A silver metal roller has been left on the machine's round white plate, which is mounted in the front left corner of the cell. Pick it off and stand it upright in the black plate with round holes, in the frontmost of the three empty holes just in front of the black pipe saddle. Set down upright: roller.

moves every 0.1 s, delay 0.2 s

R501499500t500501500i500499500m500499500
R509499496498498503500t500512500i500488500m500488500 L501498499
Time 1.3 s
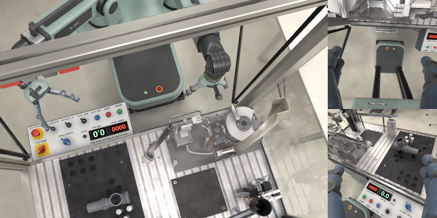C576 R411774315562554443430507429126t500425646i512574647m488574647e387748369 L545776339500600499404500473126t500575645i512426647m488426647e541725362

R523499490494494507500 L501497498498500500500
R540499483490490514500t500511499i500489499m500489499 L502493496496500499500
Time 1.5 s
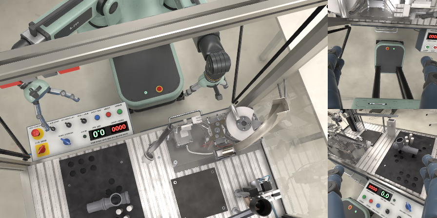C576 R411774315562554443430506429125t500428646i512570647m488570647e388748369 L545776339500600499404500473126t500575645i512426647m488426647e541725362

R552499479487488520500t500507499i500490499m500490499 L503490493494499498500
R559498479487487524500t500506500i500489500m500489500 L504485491492499498500
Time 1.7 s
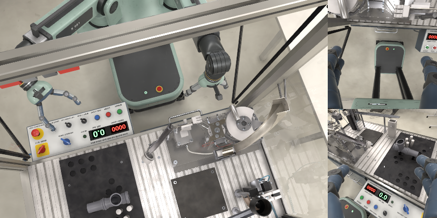C576 R417774312562555444434498425107t500437646i512561647m488561647e393748367 L545775339501600497404500473126t500575645i512426647m488426647e541724362

R560498480488487527500t500506500i500488500m500488500 L506480488489499497500
R560498483489486528500t500506500i500488500m500488500 L507476487488498497500
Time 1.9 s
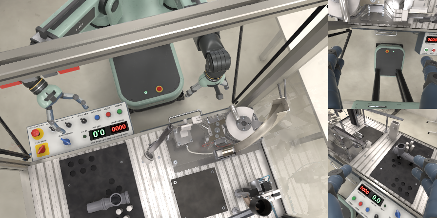C576 R427774308558559444441483421097t500441645i512555646m488555646e403746364 L546772337502600493404500473126t500575645i512426647m488426647e540723363

R560498485490486529500t500507500i500488500m500488500 L508473487486498497500
R560499487492486529500t500508500i500488500m500488500 L509472487486498496500
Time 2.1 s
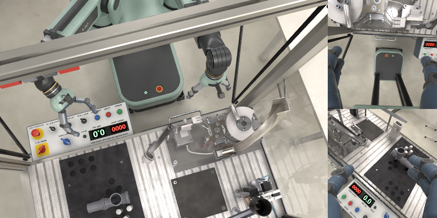C576 R438774305552565444452468418086t500445646i512548647m488548647e413743361 L547768335504599486404500472126t500575645i512426647m488426647e540720365

R560500489493485529500t500509500i500488500m500488500 L510471488486499496500
R561500492494484528500t500509500i500495500m500495500 L510470488486498496500
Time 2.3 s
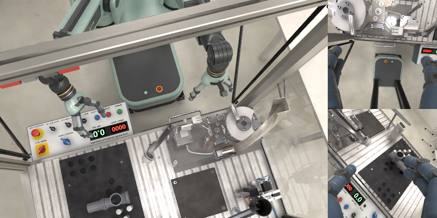C576 R448774303545570445466456417075t500449646i512541647m488541647e425741359 L549764332506597477404499471126t500575645i512426647m488426647e540717367

R562501494494483528500t500509500i500495500m500495500 L511468489486498496500
R564502496494482527500t500509500i500496500m500496500 L511467490485498496500
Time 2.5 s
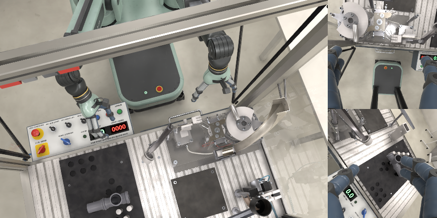C576 R459775301537576446483448416064t500454646i512535647m488535647e437738357 L550758330509595469405499470126t500575645i512426647m488426647e540714369

R566502498494481525500t500500499i500499500m500499500 L512466491485499496500
R567503501494479522500t500507499i500492499m500492499 L512466492485499496500
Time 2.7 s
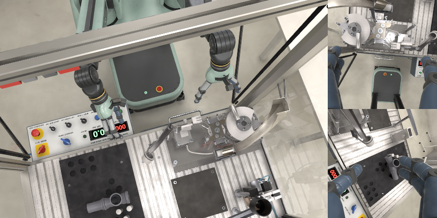C576 R470775300529579447501444417057t500460646i512534647m488534647e449737356 L552753328512592461405499469126t500575645i512426647m488426647e541711371

R567504504494477520500t500505500i500499500m500499500 L512465493486498496500
R567505507495476517500t500505500 L512465495486498497500
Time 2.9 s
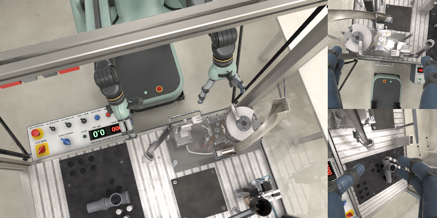C576 R481776300524581447520442421055t500460645i512532647m488532647e460736355 L555746326514587453405498468126t500575645i512426647m488426647e541708374

R567506509496475516500t500502500i500499500m500499500 L512464496486498497500
R566507512497475515500t500502500i500501500m500501500 L511467498488499497500
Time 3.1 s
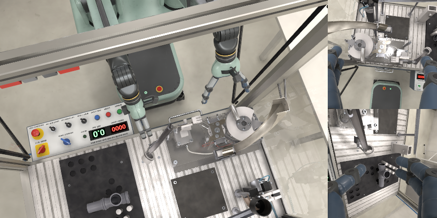C576 R493777302523582448537443427048t500465645i512531646m488531646e471736355 L557740325517583446406498467126t500575645i512426647m488426647e542705376

R565508514498474514500 L510470499489499497500
R564508517499474513500 L508476499491499497500
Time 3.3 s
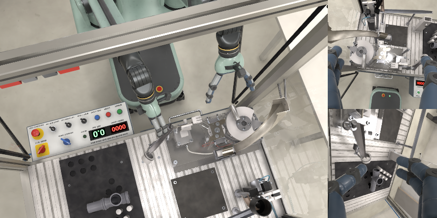C576 R505778304522583449553446435048t500466645i512530646m488530646e480736355 L559734324518578440406497467126t500575645i512426647m488426647e543702379

R564509519500474513500 L506481500493499498500
R563510521500473512500 L505486500495499498500
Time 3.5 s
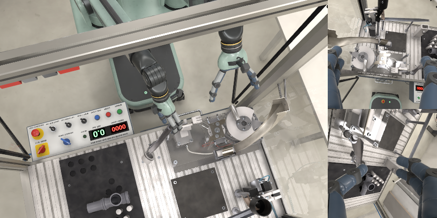C576 R516780306523585452567451445047t500467645i512531646m488531646e490737355 L561729324520574436406496466126t500575645i512426647m488426647e543700381

R562511523500473512500 L504489500496499499500
R561513524500473511500 L503490500496499499500
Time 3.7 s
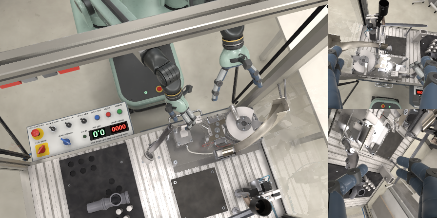C576 R528782310523587456579457457047t500467645i512531646m488531646e499737356 L562727324521572434406496466126t500575645i512426647m488426647e543699382

R560514526501473511500 L502491500497500499500
R559516527501472510500 L502491500497500499500
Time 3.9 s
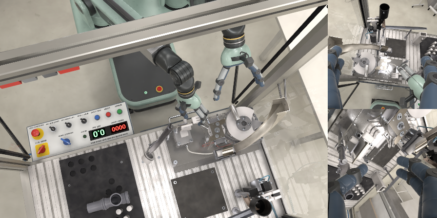C576 R539784315524588460588463471047t500467645i512531646m488531646e508738357 L562725324522570432406496465126t500575645i512426647m488426647e543699383

R558518529500472510500 L502492500497500499500
R556520529498472509500 L502492500
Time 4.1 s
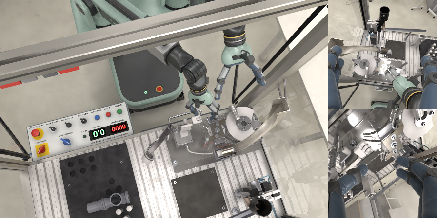C576 R549787320524590464594469486047t500467645i512531646m488531646e517739358 L563724324522569431406496466126t500575645i512426647m488426647e544698383

R553523529497473509500 L502493500498500500500
R547523526497475507500 L501494500498500500500
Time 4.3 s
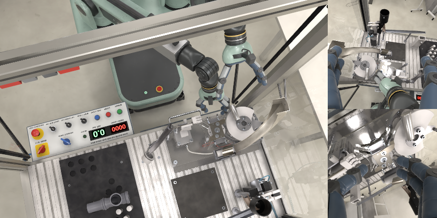C576 R559791325525591468597475503047t500467645i512531646m488531646e526741360 L563722324523567430406496466126t500575645i512426647m488426647e544698384

R539523521497479506500 L501495500
R526516514497486504500
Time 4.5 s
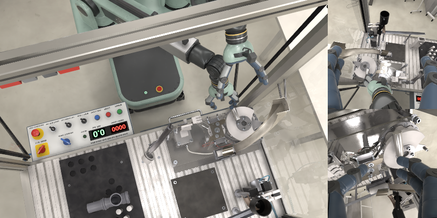C576 R568795330525592470596480519047t500467645i512531646m488531646e534744363 L564721324523567429406495466126t500575645i512426647m488426647e544697384

R513509507
L499499500
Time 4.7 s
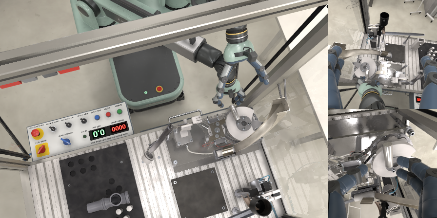C576 R574799333525592471594484529047t500467645i512531646m488531646e539747365 L564721324523566429406495466126t500575645i512426647m488426647e544697384

R500500500500499500500
hold
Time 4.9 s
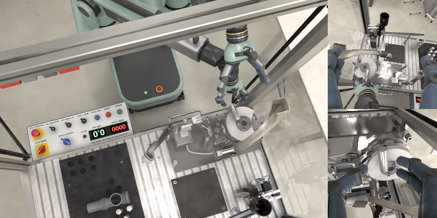C576 R575799334525592470594485531047t500467645i512531646m488531646e540748365 L564721324523566429406495466126t500575645i512426647m488426647e544697384

hold
hold
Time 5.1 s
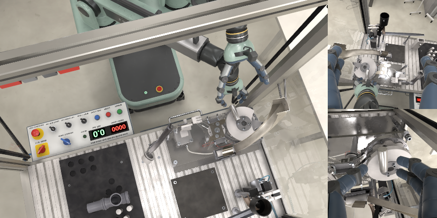C576 R575799334525592471594485532047t500467645i512531646m488531646e540748365 L564721324523566429406495466126t500575645i512426647m488426647e544697384

hold
L499499500
R499498499 L499498500
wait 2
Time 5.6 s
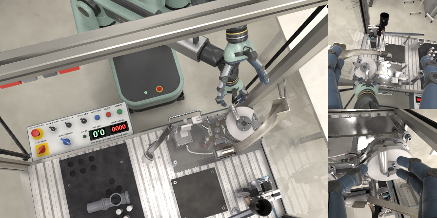C576 R575799333525592471594485532047t500467645i512531646m488531646e540748365 L564720324523566429406495466126t500575645i512426647m488426647e544697384

hold
R502506498t500504500i500495500m500495500
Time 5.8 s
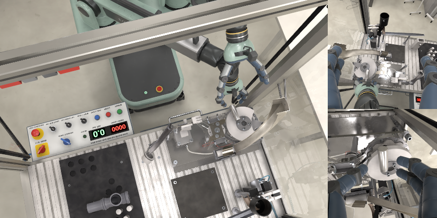C576 R575799333525592471594485532047t500467645i512531646m488531646e540748365 L564720324523566429406495466126t500575645i512426647m488426647e544697384

R505514496
R507521494501499500500t500504500
R507524493t500503500
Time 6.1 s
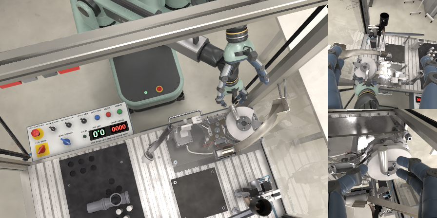C576 R576800333525592471594485532044t500469645i512529646m488529646e540749365 L564720324523566429406495466126t500575645i512426647m488426647e544697384

R507523493t500510498i500493499m500493499
R506522494t500503500i500497500m500497500
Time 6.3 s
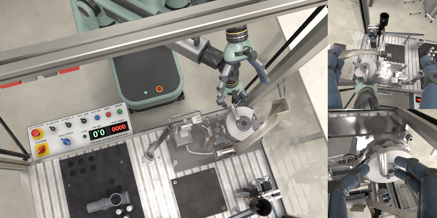C576 R577804332525592471593485532039t500471645i512527646m488527646e542753363 L564720324523566429406495466126t500575645i512426647m488426647e544697384

R505517495t500499500i500501500m500501500
R503513496t500496501
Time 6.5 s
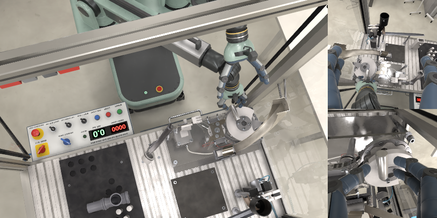C576 R578809331525593472593485532032t500475644i512524646m488524646e543756362 L564720324523566429406495466126t500575645i512426647m488426647e544697384

R501507497
hold
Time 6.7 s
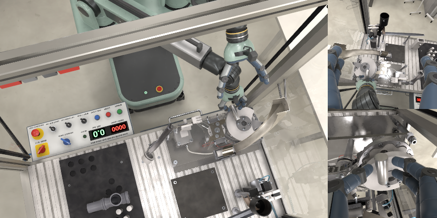C576 R579812330525593472593485532033t500474645i512524646m488524646e544759361 L564720324523566429406495466126t500575645i512426647m488426647e544697384

hold
R500500500
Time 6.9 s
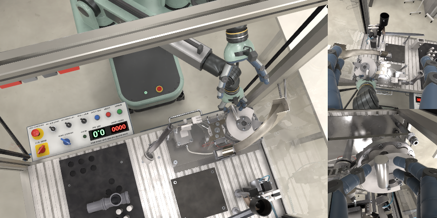C576 R579813329525593472593484532036t500473645i512526646m488526646e544759361 L564720324523566429406495466126t500575645i512426647m488426647e544697384

hold
hold
hold
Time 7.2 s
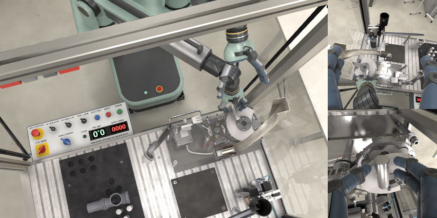C576 R580813329525592472593484532037t500473645i512526646m488526646e544759361 L564720324523566429406495466126t500575645i512426647m488426647e544697384

Rt500511500i500489500m500489500
hold
Rt500512500i500488500m500488500
Rt500502500i500499500m500499500
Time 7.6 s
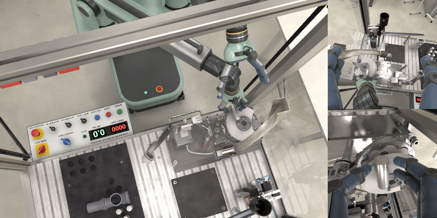C576 R580813329525592472593484532028t500477645i512522647m488522647e544759361 L564720324523566429406495466126t500575645i512426647m488426647e544697384

Rt500507497i500496498m500496498
Rt500513494i500491496m500491496
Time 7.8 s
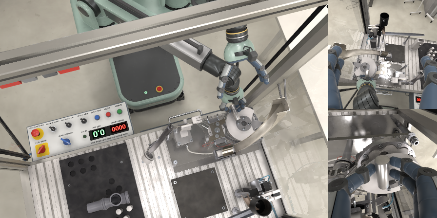C576 R580813329525592472593484532020t500481646i512518647m488518647e544759361 L564720324523566429406495466126t500575645i512426647m488426647e544697384

Rt500515493i500488495m500488495
Rt500516494i500487496m500487496
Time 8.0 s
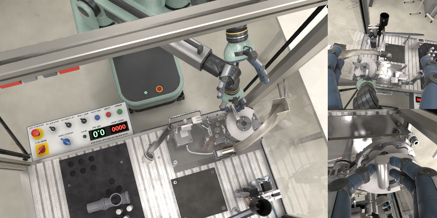C576 R580813329525593472593484532020t500482646i512519647m488519647e544759361 L564720324523566429406495466126t500575645i512426647m488426647e544697384

Rt500515494
Rm500487496
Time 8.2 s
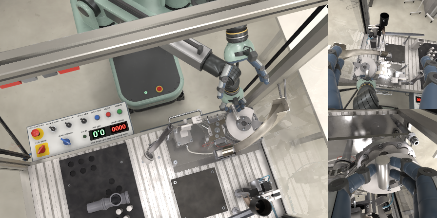C576 R580813329525593472593484532018t500483645i512518646m488518646e544759361 L564720324523566429406495466126t500575645i512426647m488426647e544697384

R499496500
R499490500
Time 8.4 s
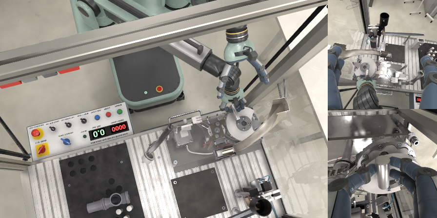C576 R580813329525592472593484532018t500483645i512518647m488518646e544759361 L564720324523566429406495466126t500575645i512426647m488426647e544697384

R497483500
R495477499
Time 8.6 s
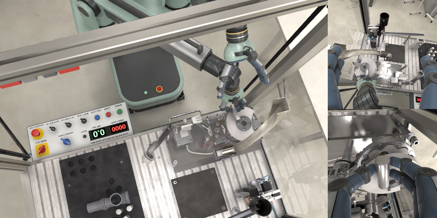C576 R579812329525593472593484532018t500483645i512518647m488518647e544759361 L564720324523566429406495466126t500575645i512426647m488426647e544697384

R492475497
R490475495
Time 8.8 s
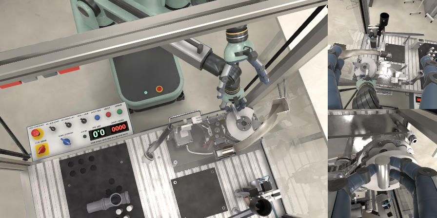C576 R579809329525592472593484532018t500483645i512518647m488518647e543756361 L564720324523566429406495466126t500575645i512426647m488426647e544697384

R490480495
R493488497
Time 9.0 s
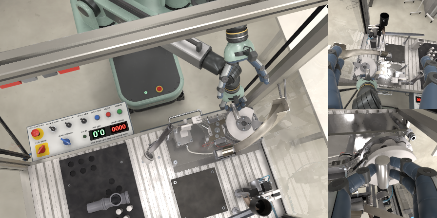C576 R577805329525592472593484532018t500483645i512518647m488518647e542752360 L564720324523566429406495466126t500575645i512426647m488426647e544697384

hold
hold
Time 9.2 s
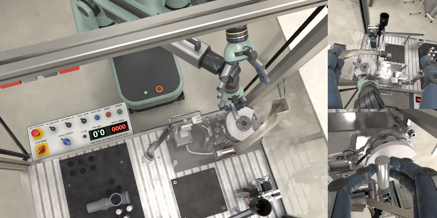C576 R576802328525593472593484532018t500483645i512518647m488518647e541750360 L564720324523566429406495466126t500575645i512426647m488426647e544697384

hold
R489492493500504498500
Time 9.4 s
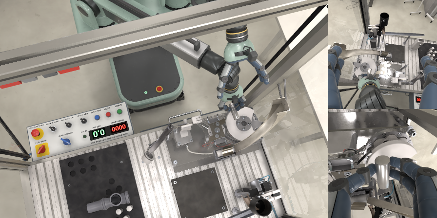C576 R576802328525593472593484532018t500483645i512518647m488518647e540750360 L564720324523566429406495466126t500575645i512426647m488426647e544697384

R479485486500508496500
R469479479500515493500
R465477477501521489500
